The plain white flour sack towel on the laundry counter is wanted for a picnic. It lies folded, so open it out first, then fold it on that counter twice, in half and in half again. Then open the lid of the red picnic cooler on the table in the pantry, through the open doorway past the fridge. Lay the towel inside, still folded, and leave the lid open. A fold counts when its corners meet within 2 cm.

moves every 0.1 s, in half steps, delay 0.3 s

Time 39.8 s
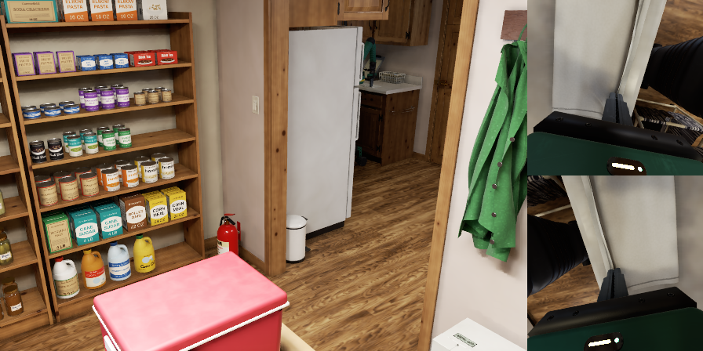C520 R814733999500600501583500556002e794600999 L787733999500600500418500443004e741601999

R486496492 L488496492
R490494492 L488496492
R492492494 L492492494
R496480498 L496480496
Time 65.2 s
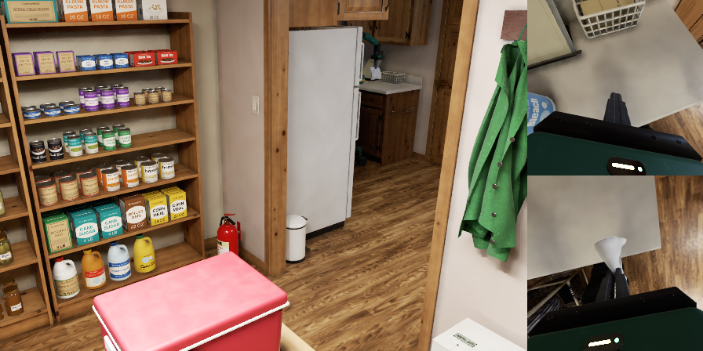C520 R819678999500600500557500418006e762584999 L796688999551584516511512401000e706584999

R506484480 L524496462496484490500
R508486480 L522496464496484490500
R508488482 L518496466498484490500
R506488482 L518496466498484490500
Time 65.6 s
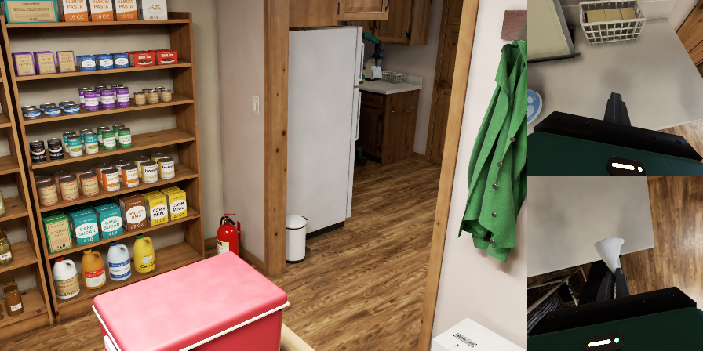C520 R820674999500600500557500418006e759583999 L802687999555580522526509404000e706583999

R508484478 L524494460498480488500
R512480472 L536492446496474486500
R512482474 L534490450496478484500
R506490484 L518492474498488490500
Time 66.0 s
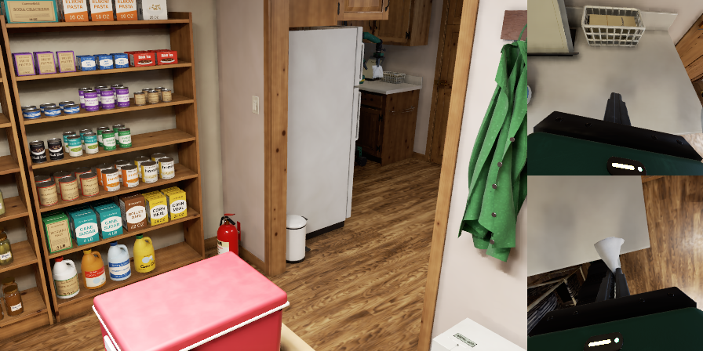C520 R822672999500600500557500418006e758583999 L807687999557577527537505407000e708584999

L502496494
hold
R496496502
hold
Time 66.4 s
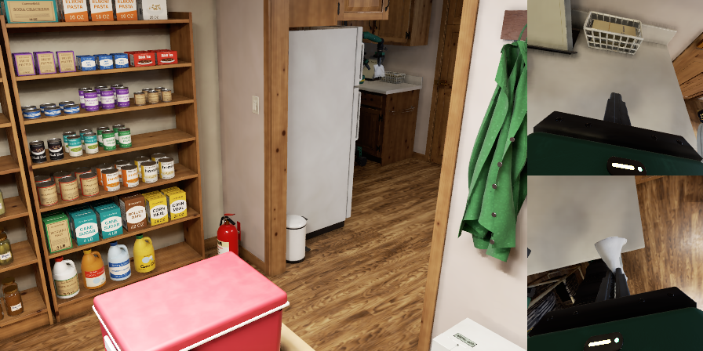C520 R824669999500600500557500418006e757583999 L813686999559573533549500413000e713584999

hold
R498496502 L496496502
hold
hold
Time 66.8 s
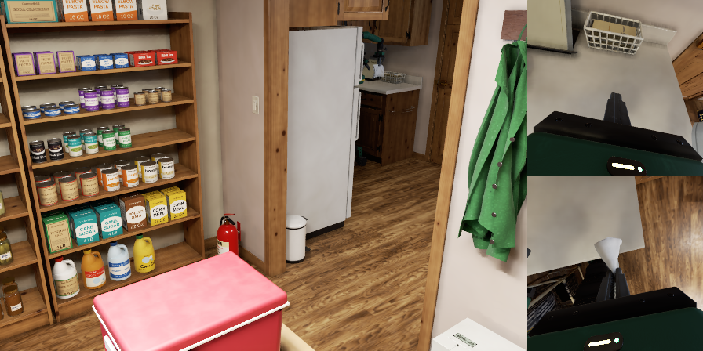C520 R824669999500600500557500418006e757583999 L812686999560573533549500413000e713584999

hold
hold
hold
hold
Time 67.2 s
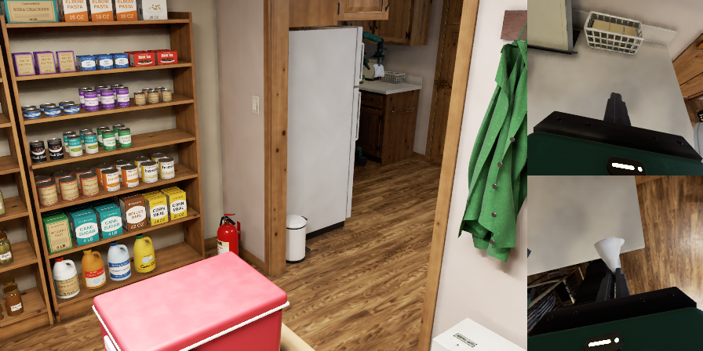C520 R824669999500600500557500418006e757583999 L812686999560573533549500413000e713584999

hold
hold
hold
hold
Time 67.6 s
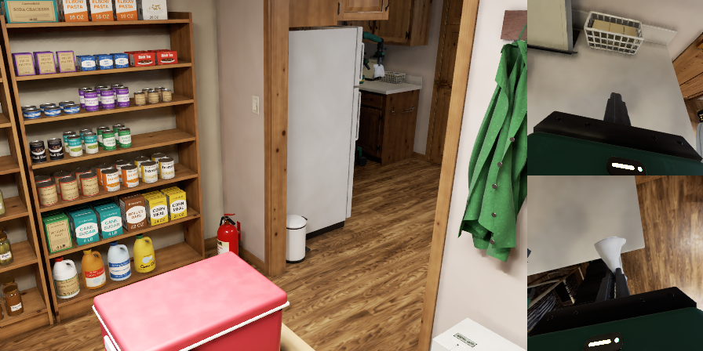C520 R824669999500600500557500418006e757583999 L812686999560573533549500413000e713584999

hold
hold
hold
hold
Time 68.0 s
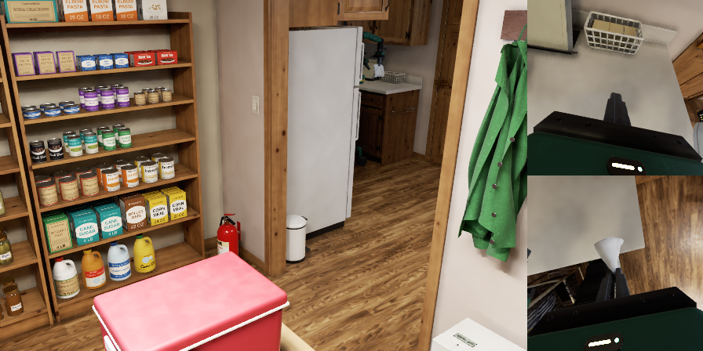C520 R824669999500600500557500418006e757583999 L812686999560573533549500413000e713584999

hold
hold
hold
hold
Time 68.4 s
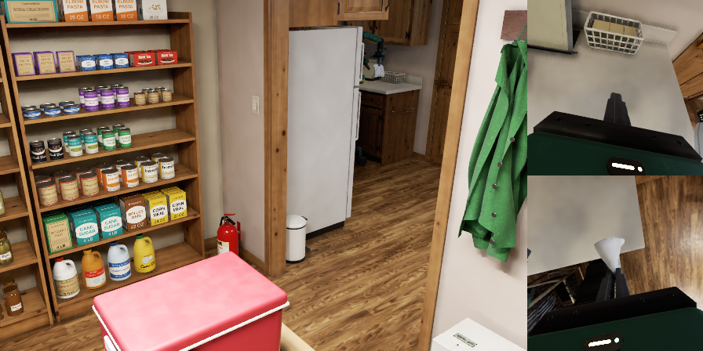C520 R824669999500600500557500418006e757583999 L812686999560573533549500413000e713584999

hold
hold
hold
hold
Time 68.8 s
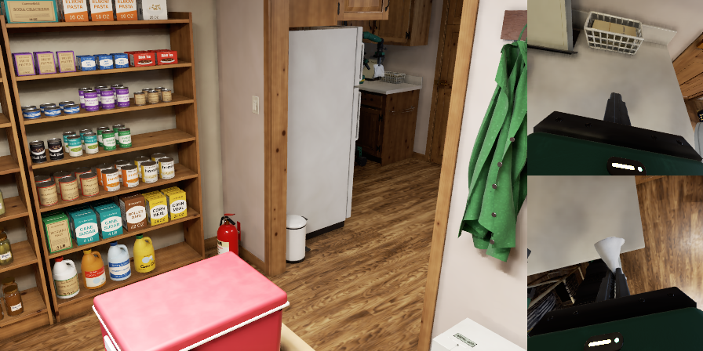C520 R824669999500600500557500418006e757583999 L812686999560573533549500413000e713584999

hold
hold
hold
hold
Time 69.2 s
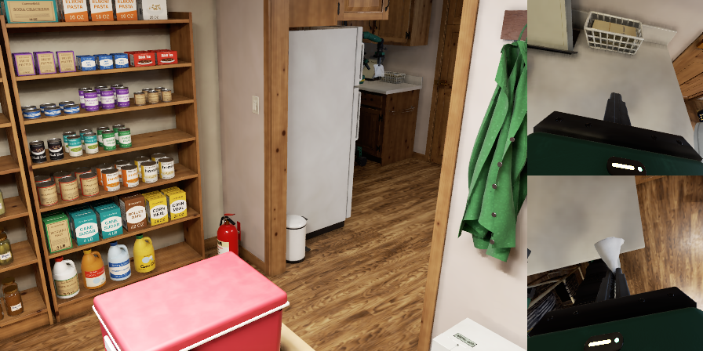C520 R824669999500600500557500418006e757583999 L812686999560573533549500413000e713584999

hold
hold
hold
hold
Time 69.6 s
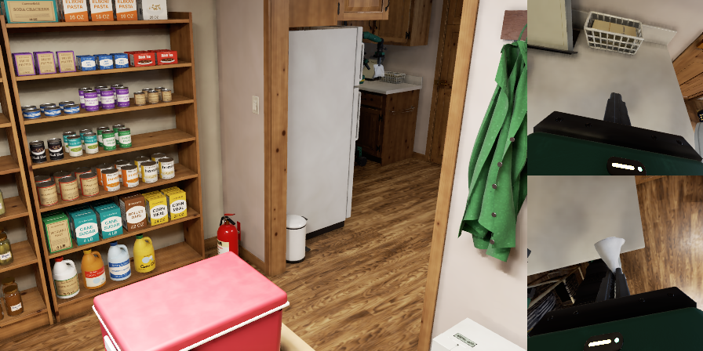C520 R824669999500600500557500418006e757583999 L812686999560573533549500413000e713584999

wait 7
B500499498
B501497494
B503495489
B505492483
B506488477
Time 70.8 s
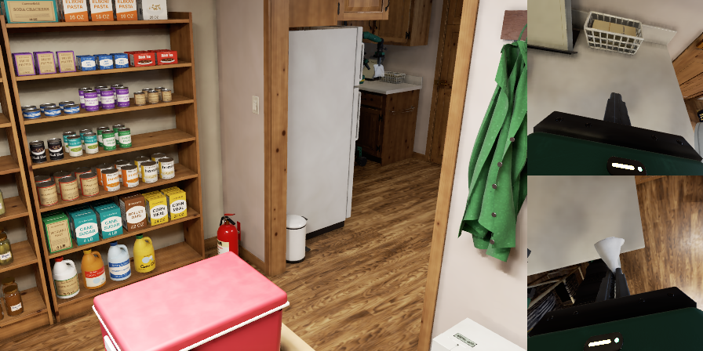C520 R824669999500600500557500418006e757583999 L812686999560573533548500413000e713584999

B507485472
B508483466
B510481460
B511478456
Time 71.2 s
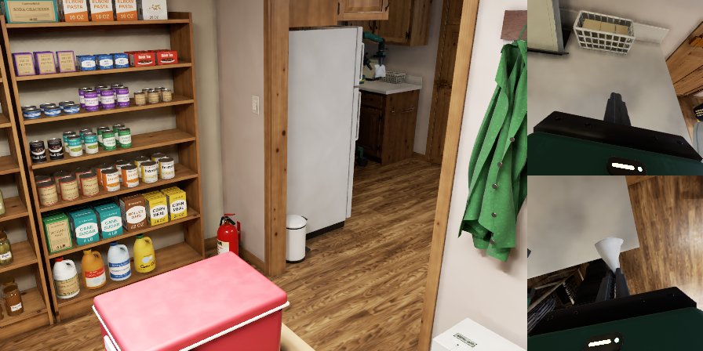C520 R828669999500600500553500415006e759583999 L819686999561573530544500410000e719584999

B511476451
B512473446
B514471442
R498498494 B515469438
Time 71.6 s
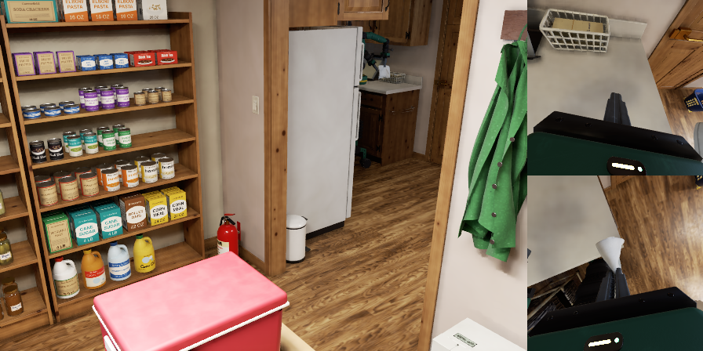C520 R835669999500600500542500409006e763583999 L834686999564573522533500406000e733584999

B515467434
B516465430
B516463427
B517462425
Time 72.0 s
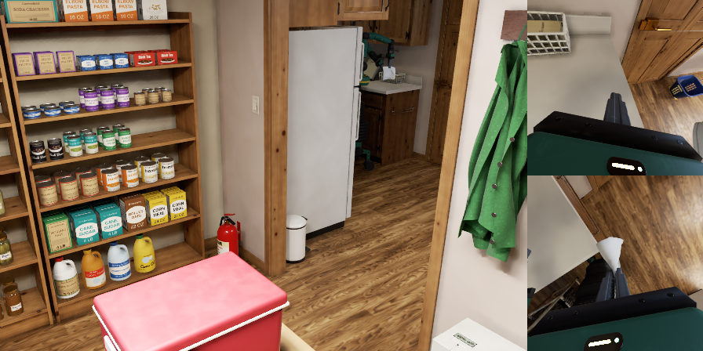C520 R842669999500600500526500403006e767583999 L852686999567573511516500401000e752584999

B517461422
B518460420
B518459418
B518458417
